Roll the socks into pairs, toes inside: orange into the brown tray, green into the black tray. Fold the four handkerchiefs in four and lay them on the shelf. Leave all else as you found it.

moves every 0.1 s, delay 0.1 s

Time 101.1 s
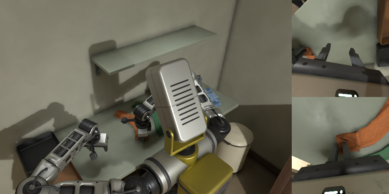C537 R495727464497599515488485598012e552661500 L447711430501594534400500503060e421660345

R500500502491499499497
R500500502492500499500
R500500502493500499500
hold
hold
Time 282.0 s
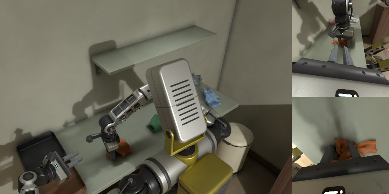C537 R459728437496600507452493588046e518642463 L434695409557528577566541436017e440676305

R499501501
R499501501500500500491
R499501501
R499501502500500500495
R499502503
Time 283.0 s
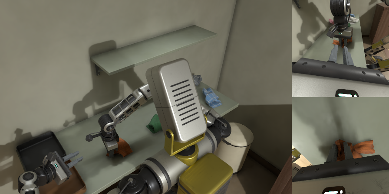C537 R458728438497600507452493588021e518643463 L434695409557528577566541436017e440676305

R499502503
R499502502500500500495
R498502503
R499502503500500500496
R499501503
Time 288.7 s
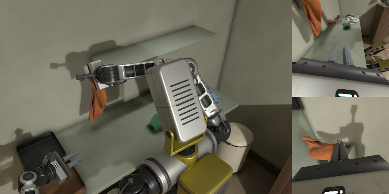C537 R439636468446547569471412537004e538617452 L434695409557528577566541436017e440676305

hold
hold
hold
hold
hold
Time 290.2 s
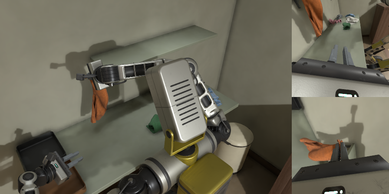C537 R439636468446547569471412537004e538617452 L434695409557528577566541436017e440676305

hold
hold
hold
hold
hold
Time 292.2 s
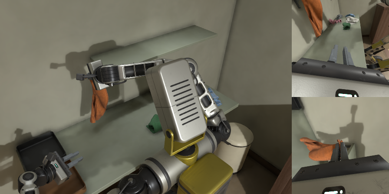C537 R439636468446547569471412537004e538617452 L434695409557528577566541436017e440676305

hold
hold
hold
hold
hold
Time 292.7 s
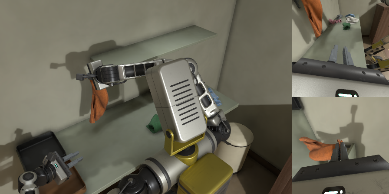C537 R439636468446547569471412537004e538617452 L434695409557528577566541436017e440676305

hold
hold
R495502504500498501500
R490505508500495501500
R485510512500493500500
R482513514501491501500
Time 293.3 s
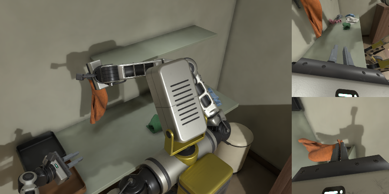C537 R436638471442547566470412536004e537619455 L434695409557528577566541436017e440676305

R482515515501491501500
R484516514501490501500
R485517514501490501500
R486519514500491500500
R487522513500491500500
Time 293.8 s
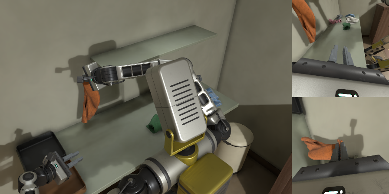C537 R427647479431546556465411529004e535625465 L434695409557528577566541436017e440676305

R488523513500491501500
R491523509500491500500
R496523504500492499500
R504522498499495499500
R512521493499499498500e508496503
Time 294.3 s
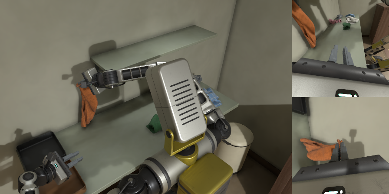C537 R423661483423547543460412524004e536631473 L434695409557528577566540436017e440676305

R517521489499500497500
R519521488498500496500
R519521489497501496500
R518520489497501495500
R517520489497501495500
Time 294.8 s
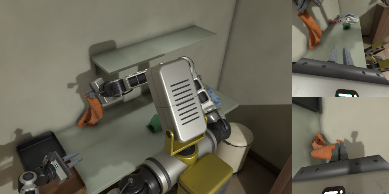C537 R433672477427553542454415527004e541628475 L434695409557528577566541436017e440676305

R517521489497501495500
R518520489497501495500
R518520489497501494500
R518520488497501494500e503496498
R518519488497501495500
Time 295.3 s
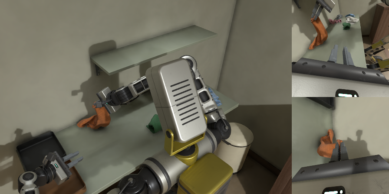C537 R443684471433563540447422533004e543627475 L434695409557528577566540436017e440676305

R519519488497501495500
R519520489497502494500
R519519489496503494500
R519519488495504494500
R520519488495505494500
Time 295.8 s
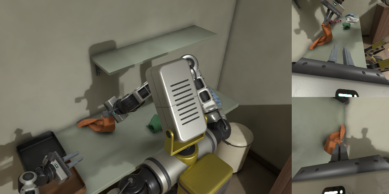C537 R453693465441571539442429540004e544627476 L434695409557528577566541436017e440676305

R520519488496504494500
R520519488496504494500
R520519488495505494500e498499497
R520518488495505494500
R521517488495504494500
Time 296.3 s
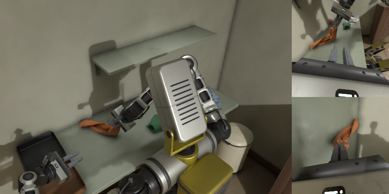C537 R465705458453581537438441552004e543627475 L434695409557528577566540436017e440676305

R521517489495505494500
R522516489495506493500
R523515488494506493500
R523515488493507494500
R523515488493508494500
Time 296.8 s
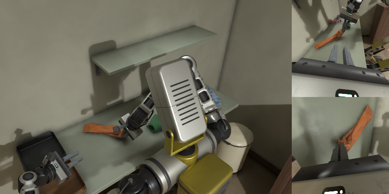C537 R478713452467589532438454564004e542628476 L434695409557528577566541436017e440676305

R523514488493508494500
R524513488493508494500e500501502
R525513487493508494500e500501502
R524513487492508494500e500504504
R523512487492508494500
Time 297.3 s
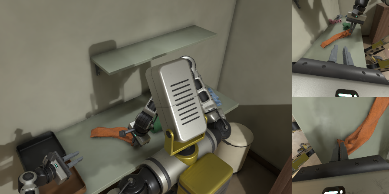C537 R491721445482596524445470578004e542630477 L434695409557528577566541436017e440676305

R519509490494506495500
R514505492495504497500
R508502496497503498500
R502501499
hold
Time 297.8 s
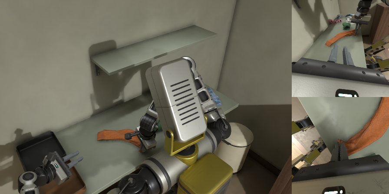C537 R498724442489598518450479584004e542631479 L434695409557528577566541436017e440676305

hold
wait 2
R500501500500498500500
R501502500500495501500
R502504501501492501500
R502505501502491501500
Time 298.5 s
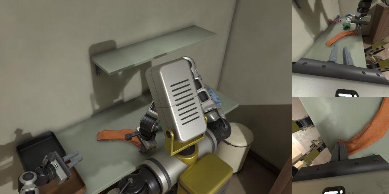C537 R498724442487598518446478581004e542632480 L434695409557528577566541436017e440676305

R502504501502492501500
R502503500501494501510
R502502499500497500508
R502501498500499500508
R503500497
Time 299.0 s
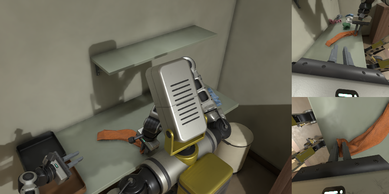C537 R499726442484597518437476574016e542632480 L434695409557528577566541436017e440676305

R503500496500500500516
R503500496
R503500497500500500508
R502499497
R502498497500500500506
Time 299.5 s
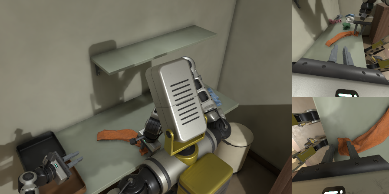C537 R500726440484597518437476574040e542631479 L434695409557528577566541436017e440676305

R502494498498498498500
R502489499497496497500
R502486502495495496500
R503486505494494495500
R503489508494493494500
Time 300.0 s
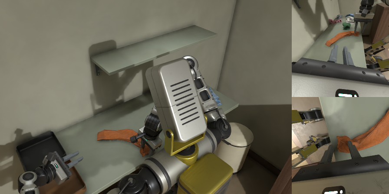C537 R502720440489599510430485570046e549633484 L434695409557528577566541436017e440676305

R502492508495494495500
R501495505497496497500
hold
hold
hold
